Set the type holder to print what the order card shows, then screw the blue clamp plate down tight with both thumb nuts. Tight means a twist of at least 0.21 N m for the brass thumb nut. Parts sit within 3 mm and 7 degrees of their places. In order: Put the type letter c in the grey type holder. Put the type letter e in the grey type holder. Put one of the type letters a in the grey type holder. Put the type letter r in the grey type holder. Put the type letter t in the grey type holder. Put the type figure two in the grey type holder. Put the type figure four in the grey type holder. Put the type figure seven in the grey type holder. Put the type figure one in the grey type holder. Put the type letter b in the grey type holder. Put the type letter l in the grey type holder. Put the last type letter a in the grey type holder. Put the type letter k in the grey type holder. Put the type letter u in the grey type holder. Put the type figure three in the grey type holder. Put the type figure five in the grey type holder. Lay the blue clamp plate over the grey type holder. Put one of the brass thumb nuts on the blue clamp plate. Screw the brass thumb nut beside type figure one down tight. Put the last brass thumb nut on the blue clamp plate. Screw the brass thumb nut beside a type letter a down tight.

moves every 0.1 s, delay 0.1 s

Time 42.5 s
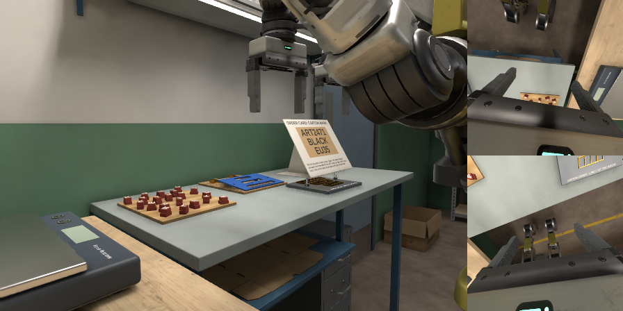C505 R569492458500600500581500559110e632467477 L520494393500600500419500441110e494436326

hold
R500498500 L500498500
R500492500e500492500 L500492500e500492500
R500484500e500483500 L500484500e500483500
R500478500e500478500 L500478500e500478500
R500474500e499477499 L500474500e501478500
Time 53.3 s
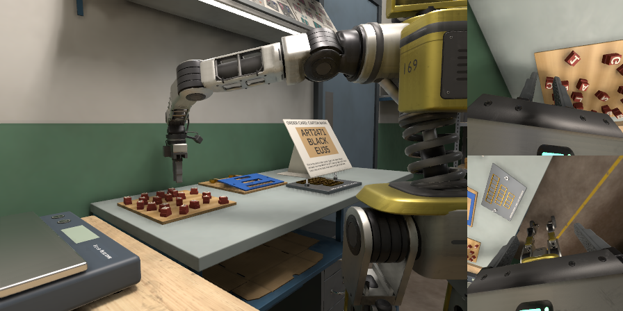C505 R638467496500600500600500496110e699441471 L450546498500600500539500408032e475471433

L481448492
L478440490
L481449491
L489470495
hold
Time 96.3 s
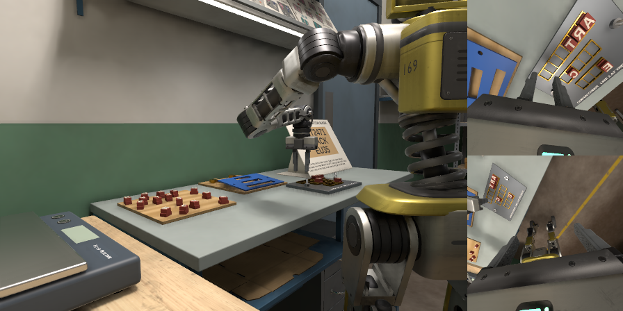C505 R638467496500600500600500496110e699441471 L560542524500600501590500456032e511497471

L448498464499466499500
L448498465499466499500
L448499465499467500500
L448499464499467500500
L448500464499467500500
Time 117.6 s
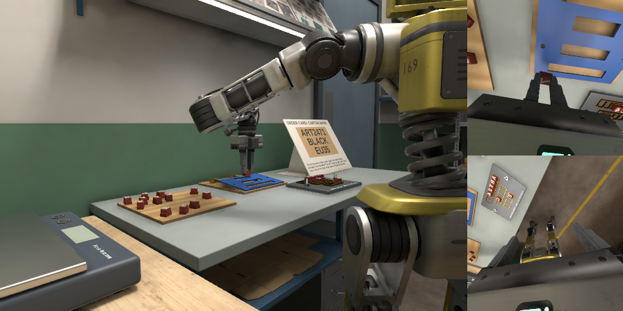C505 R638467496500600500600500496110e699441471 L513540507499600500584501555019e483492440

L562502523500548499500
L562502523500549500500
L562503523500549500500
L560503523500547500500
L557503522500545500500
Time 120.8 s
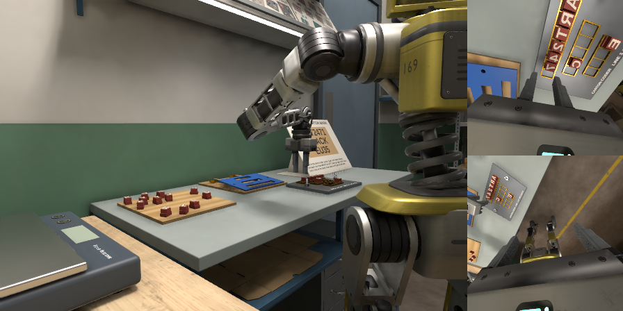C505 R638467496500600500600500496110e699441471 L559544524499600500569501427032e512498471

L440494478500485500500
L440496478499485500500
L440497478499486500500
L439498478500486500500
L439499477500485500500
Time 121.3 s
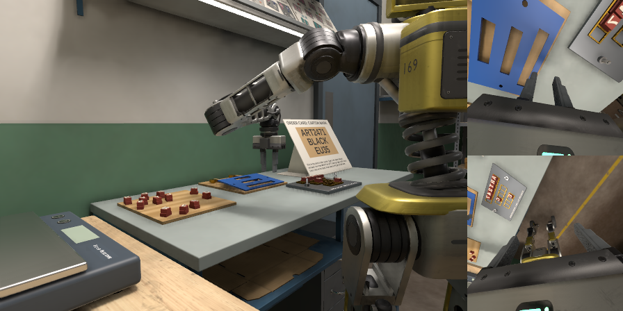C505 R638467496500600500600500496110e699441471 L527541513500600500586500449032e489492452

L439501477499485500500
L439502478499485500500
L439503478500485500500
L439504478500485501500
L441505478500486501500
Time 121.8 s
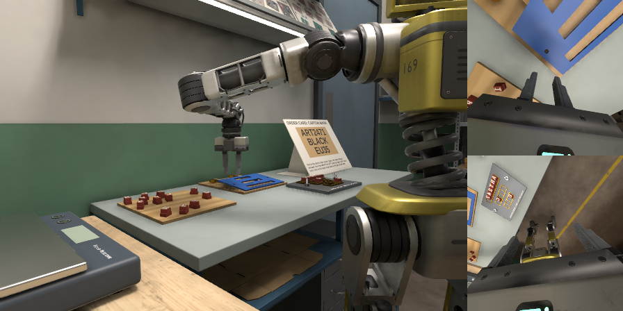C505 R638467496500600500600500496110e699441471 L493541501500600500597500475032e475476432

L444507479500487500500
L453507483500489500500
L467507488500492500500
L482505493500495500500
L493503497
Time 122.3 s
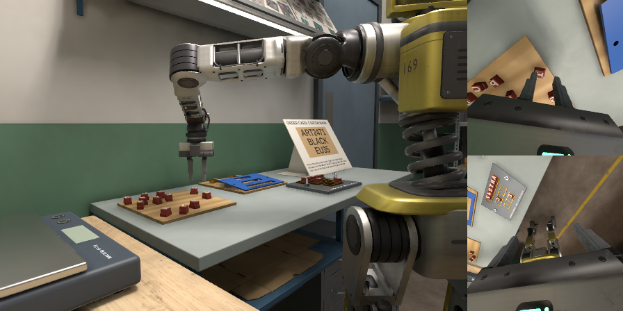C505 R638467496500600500600500496110e699441471 L466545492500600500600500497032e473464424

hold
hold
hold
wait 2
L501499501
hold
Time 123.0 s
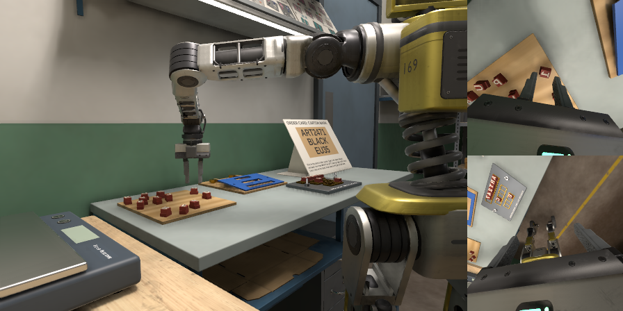C505 R638467496500600500600500496110e699441471 L465545491500600500600500499032e472464424

hold
hold
L500508500500499500500
L500516500
L500517499499499500500
L500513500
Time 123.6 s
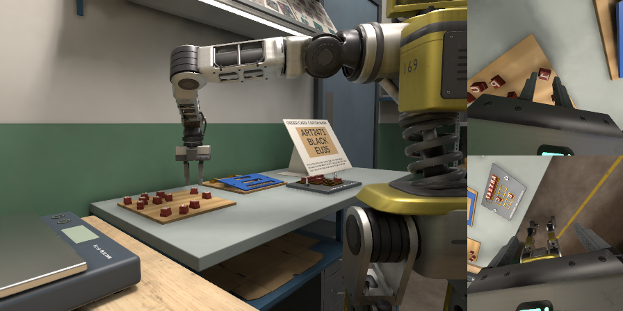C505 R638467496500600500600500496110e699441471 L465549491500600500600500500032e473466425

L500508500
L499503500501500500478
hold
hold
hold
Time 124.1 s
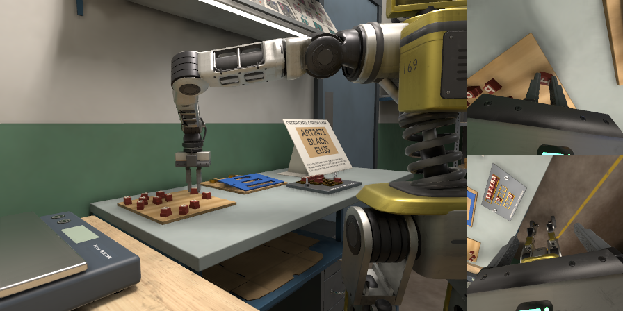C505 R638467496500600500600500496110e699441471 L465552491500600500600500500019e473468425

L500498500
L500489500
L502479501
L510477504500502500500
L521481507499505500500
L537487512499510500500
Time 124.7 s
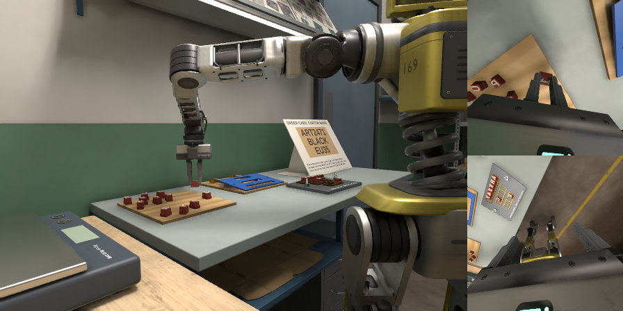C505 R638467496500600500600500496110e699441471 L466545492500600501600500499019e473465424

L550490517500513500500
L556494519500514500500
L558496520500515500500
L558498521500515500500
L558499521500515500500
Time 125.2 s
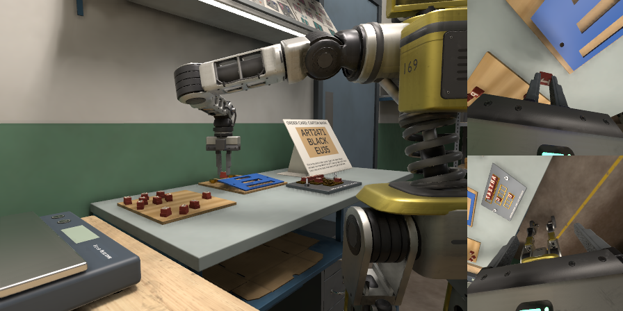C505 R638467496500600500600500496110e699441471 L493540500500600500597500475019e475476431

L559500520500515500500
L559501520500515500500
L559501520500515499500
L558501520500515499500
L558502520500515500500
